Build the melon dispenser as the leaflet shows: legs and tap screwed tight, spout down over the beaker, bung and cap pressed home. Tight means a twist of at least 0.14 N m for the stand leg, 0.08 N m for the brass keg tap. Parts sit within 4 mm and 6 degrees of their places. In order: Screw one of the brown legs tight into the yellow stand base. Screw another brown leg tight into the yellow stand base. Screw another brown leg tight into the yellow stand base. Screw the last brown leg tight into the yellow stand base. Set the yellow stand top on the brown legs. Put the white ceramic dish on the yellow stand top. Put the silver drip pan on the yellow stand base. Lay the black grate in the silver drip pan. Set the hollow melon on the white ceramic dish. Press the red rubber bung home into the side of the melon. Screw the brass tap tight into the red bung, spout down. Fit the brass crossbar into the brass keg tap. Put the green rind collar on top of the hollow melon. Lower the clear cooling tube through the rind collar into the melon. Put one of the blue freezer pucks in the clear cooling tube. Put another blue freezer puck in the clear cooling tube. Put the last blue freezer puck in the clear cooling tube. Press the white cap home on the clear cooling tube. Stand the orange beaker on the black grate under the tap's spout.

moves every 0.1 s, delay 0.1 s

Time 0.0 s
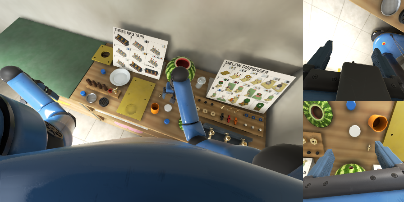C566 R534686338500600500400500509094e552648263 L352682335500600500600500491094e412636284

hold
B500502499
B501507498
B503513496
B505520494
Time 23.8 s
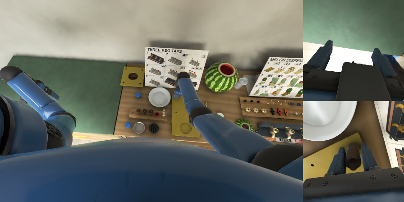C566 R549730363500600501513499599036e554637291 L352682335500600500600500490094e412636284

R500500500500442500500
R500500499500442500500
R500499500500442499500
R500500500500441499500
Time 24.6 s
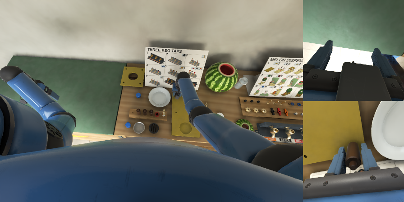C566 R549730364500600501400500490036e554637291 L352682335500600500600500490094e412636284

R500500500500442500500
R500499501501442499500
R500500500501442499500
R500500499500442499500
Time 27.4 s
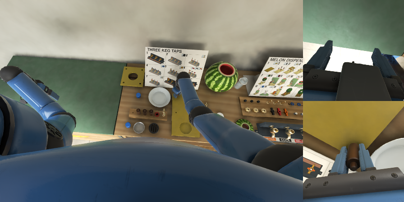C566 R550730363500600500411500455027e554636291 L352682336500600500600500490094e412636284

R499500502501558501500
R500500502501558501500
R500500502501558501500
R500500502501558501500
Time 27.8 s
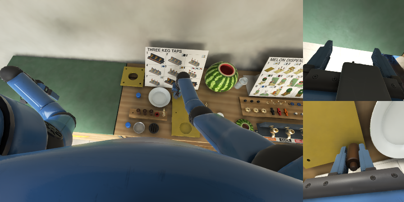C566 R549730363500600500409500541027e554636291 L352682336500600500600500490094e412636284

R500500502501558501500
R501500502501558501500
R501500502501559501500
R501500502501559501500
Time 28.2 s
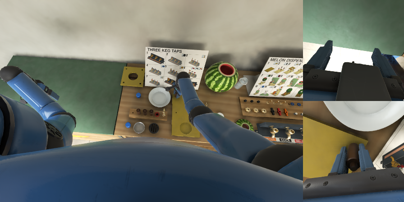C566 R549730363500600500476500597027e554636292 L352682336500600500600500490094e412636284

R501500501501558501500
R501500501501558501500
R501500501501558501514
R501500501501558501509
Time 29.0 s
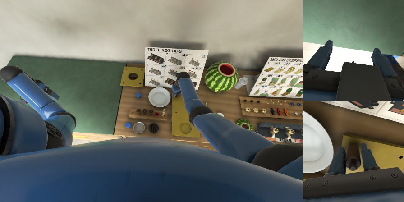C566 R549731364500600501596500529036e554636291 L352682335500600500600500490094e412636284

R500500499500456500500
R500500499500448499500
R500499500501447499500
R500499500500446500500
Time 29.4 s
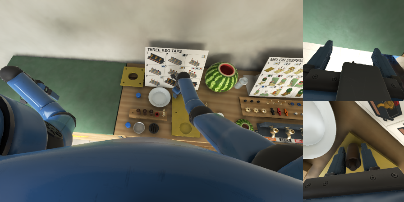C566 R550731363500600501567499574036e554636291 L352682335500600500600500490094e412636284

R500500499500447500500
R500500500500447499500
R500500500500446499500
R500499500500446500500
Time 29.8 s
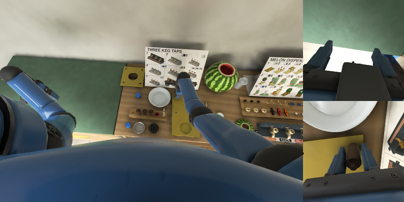C566 R549731363500600501481499598036e554636291 L352682335500600500600500490094e412636284

R500500500500447500500
R500500500500447499500
R500499500501446499500
R500499499500447499500
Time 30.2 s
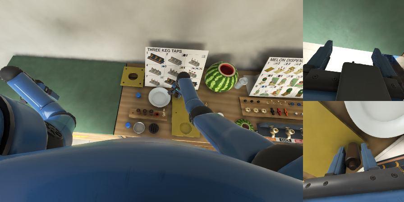C566 R549731364500600501415499552036e554637291 L352682335500600500600500490094e412636284

R500500499500447499500
R500500500500447500500
R500500500500447500500
R500500500500446499500
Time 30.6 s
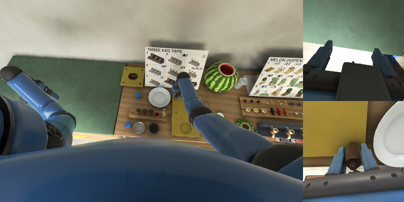C566 R549731363499600501404500473036e554636291 L352682335500600500600500490094e412636284

R500500500500446499500
R500499500500447499500
R500499500501447499500
R500500500500446500500
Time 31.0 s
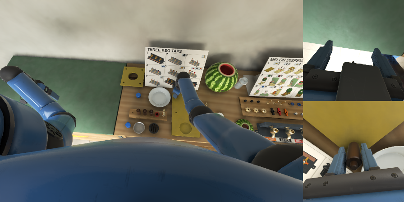C566 R549730363500600501455501411036e554637291 L352682335500600500600500490094e412636284

R500500500500446500486
R501499500501446499500
R501500499500450499500
R500500499500470500500
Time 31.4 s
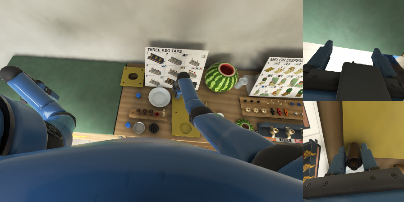C566 R549730363500600501525501403036e554637291 L352682335500600500600500490094e412636284

R500500500500494500500
R500500500500522500500
R500499500500544500500
R499499500500553501500
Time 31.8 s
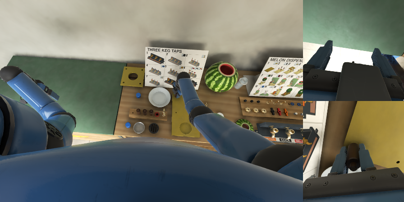C566 R550731363500600501527501404027e554636291 L352682335500600500600500490094e412636284

R499499501500555501500
R499499501500555501494
R499499501501555501500
R499499501501555501500
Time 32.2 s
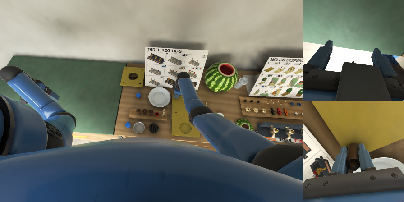C566 R549731363500600501447500415027e554636291 L352682336500600500600500490094e412636284

R499499501501555501500
R500499502501555501500
R500499502501555501500
R500499502501555501500
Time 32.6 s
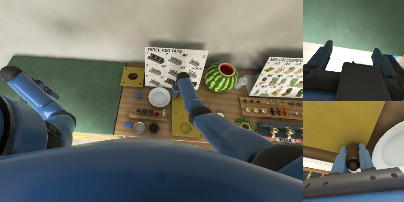C566 R549731363500600500401500484027e554636291 L352682336500600500600500490094e412636284

R500499502501555501490
R500499502501555501500
R500500502501555501500
R500500502501556501500
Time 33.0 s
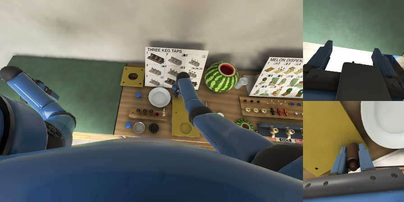C566 R549731363500600501422500562028e554636292 L352682335500600500600500490094e412636284

R499500500500554502500
R499500500501539502500
R499499500501522501500
R499499500501510501500
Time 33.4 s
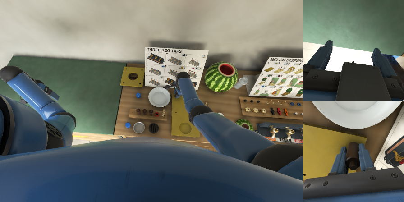C566 R549731363500600501473499596028e554636292 L352682335500600500600500490094e412636284

hold
hold
R499499501501502501514
R499499501501502501509
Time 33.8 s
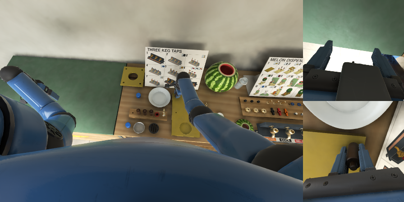C566 R549731363500600500480500598027e554636291 L352682335500600500600500490094e412636284

hold
hold
R500500500
hold
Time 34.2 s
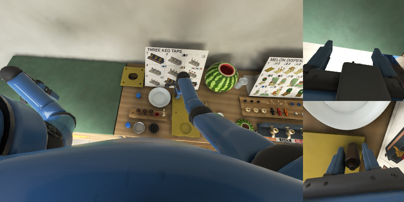C566 R549731364500600501482499598036e554636291 L352682335500600500600500490094e412636284

hold
hold
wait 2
R500493499
R500485499
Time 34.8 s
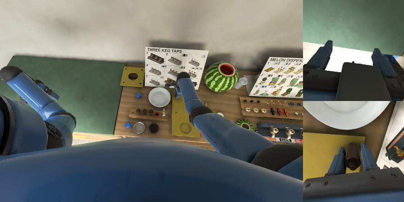C566 R549730363499600501482499598036e554637290 L352682335500600500600500490094e412636284

R500479500
R500476500
R500473499500499500500
R499472499500497500500
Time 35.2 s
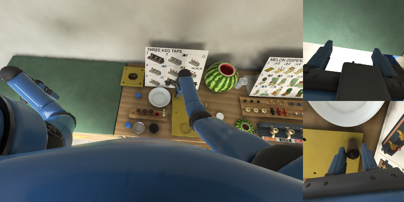C566 R549721363499600502482498598036e555640285 L352682335500600500600500490094e412636284

R492477498499489499500
R483482495498479499520
R472484490497469499500
R462485486497462499500
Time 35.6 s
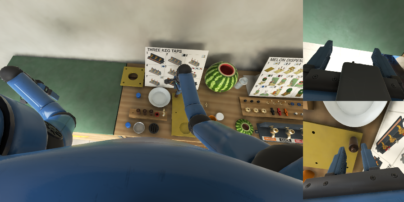C566 R544711362500600500459500591036e552641282 L352682335500600500600500490094e412636284

R457486483497459499500
R456487481498457500500
R455489480499457500500
R455491479499457500500
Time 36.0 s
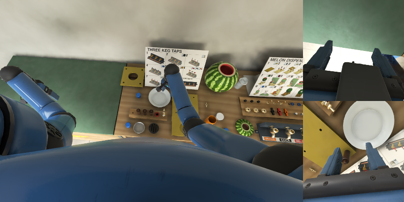C566 R525705354502600498412503548056e546643278 L352682335500600500600500490094e412636284

R454492478500456500500
R454494476500456500500
R455496475499457500500
R457497474499457500500
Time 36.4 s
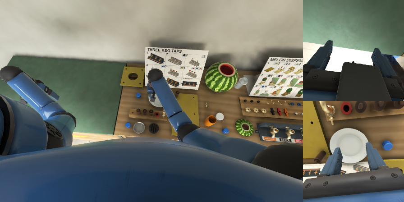C566 R507702345504600500401504490056e541644274 L352682335500600500600500490094e412636284

R460500474499457501500
R464504475498457502500
R470507478498460502500
R475509482499464502500
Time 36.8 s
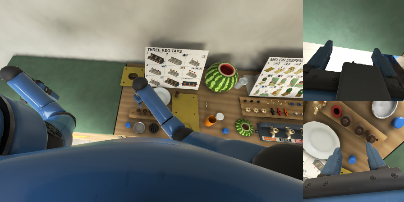C566 R487702332503600500434502425056e535644269 L352682335500600500600500490094e412636284

R483510488499472502500
R492510494499482502500
R497506498500491501500
R499502499
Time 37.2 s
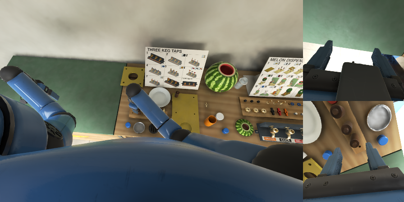C566 R481707328500600500466500406056e534644268 L352682335500600500600500490094e412636284

hold
hold
R500509500
R499519500500501501500
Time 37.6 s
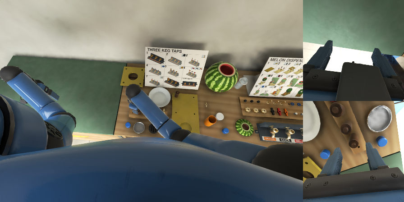C566 R480709328500600500466500406056e533644268 L352682335500600500600500490094e412636284

R499525500
R500528501
R500527500
R500524499
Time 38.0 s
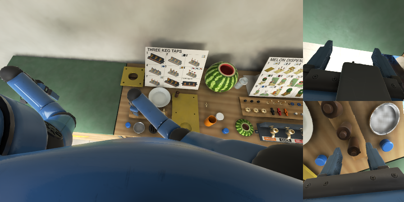C566 R480719328500600500466500406056e533643269 L352682335500600500600500490094e412636284

R500518500500500500500
R500512500
R500506500
hold
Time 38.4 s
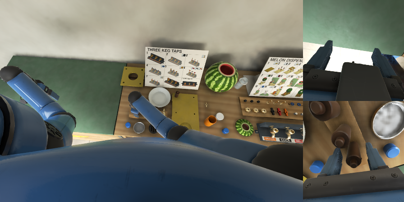C566 R480727328500600500466500406056e531642272 L352682335500600500600500490094e412636284

hold
R501500499500500500467
hold
R500500500
hold
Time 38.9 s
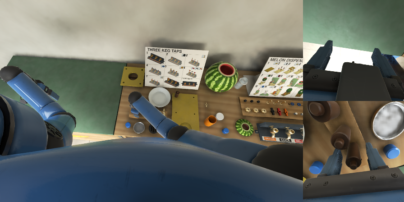C566 R480727328500600500466500406052e531642272 L352682335500600500600500490094e412636284

hold
hold
hold
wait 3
R500490500
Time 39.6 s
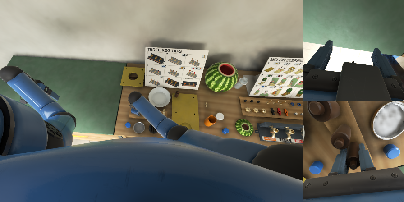C566 R480727328500600500466500406027e531642272 L352682335500600500600500490094e412636284

R500481500
R498478500501495501500
R494478500502490502500
R491478502502487504500
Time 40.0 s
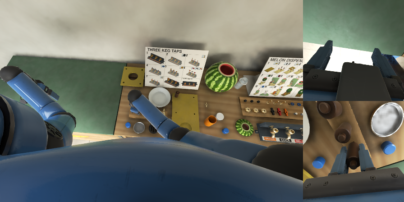C566 R479719328498600501471501404027e533643269 L352682335500600500600500490094e412636284

R490480504503485505500
R493481507505483506500
R498482509505483506500
R508483513505483504500
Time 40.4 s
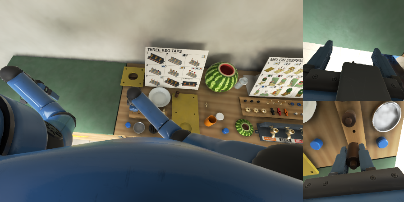C566 R476710330490599506495505400027e535645267 L352682335500600500600500490094e412636284

R518485517506483503500
R531488522505484502500
R542492524505485500500
R547495523504487498500
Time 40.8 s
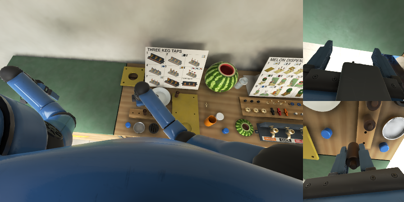C566 R486704339484598510519513403027e542646267 L352682335500600500600500490094e412636284

R550496521504489497500
R551497517503490497500
R552498513502490497500
R553497511502490496500
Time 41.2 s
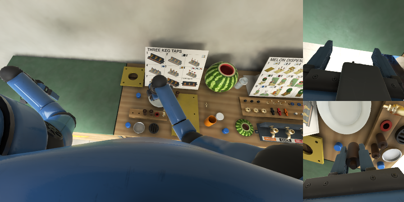C566 R506703346485598512535517408027e547647266 L352682335500600500600500490094e412636284

R553497508502489496500
R553496507503488496500
R554496506503487496500
R554499507501486495500
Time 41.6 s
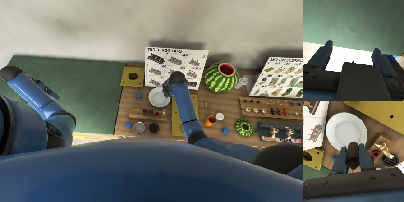C566 R533701351488598513553518417027e554648265 L352682335500600500600500490094e412636284

R553503509500486494500
R552508511499486494500
R551512512497486494500
R551516511496486494500
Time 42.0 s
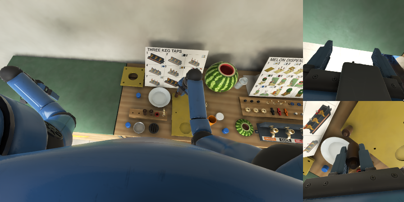C566 R556703355492599510571512431027e559646271 L352682336500600500600500490094e412636284

R550519509496486494500
R545521505496486495500
R538523503496487496500
R524521502497489497500
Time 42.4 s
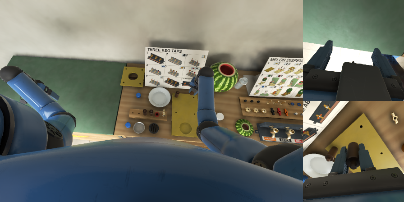C566 R575711358498600503584503445027e563643278 L352682335500600500600500490094e412636284

R512517501498492498500
R504509500500496499500
hold
R499500499500500500500
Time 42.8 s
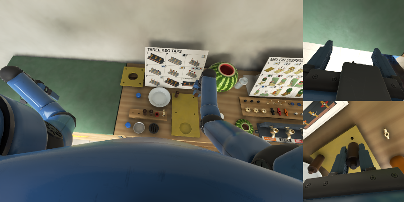C566 R582719359500600500590499456027e566641283 L352682335500600500600500490094e412636284

hold
hold
R501508502501500500500
R502516504
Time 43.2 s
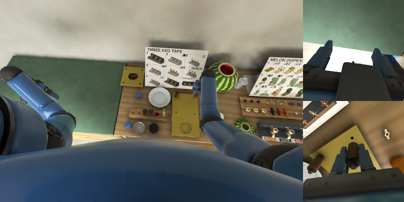C566 R582719359501600500590500456027e566640284 L352682335500600500600500490094e412636284

R501517503
R500513501
R500507499
hold
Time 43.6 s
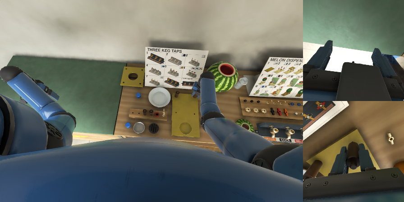C566 R582726359500600500590500456027e567639286 L352682335500600500600500490094e412636284

hold
hold
hold
R500500500
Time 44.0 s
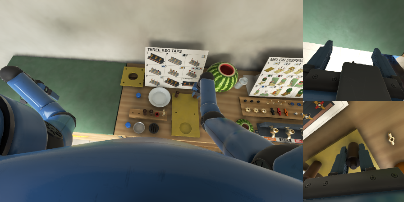C566 R583726360501600501590500456027e567639286 L352682335500600500600500490094e412636284

R500501500
R500504500
R500506500
R500506500
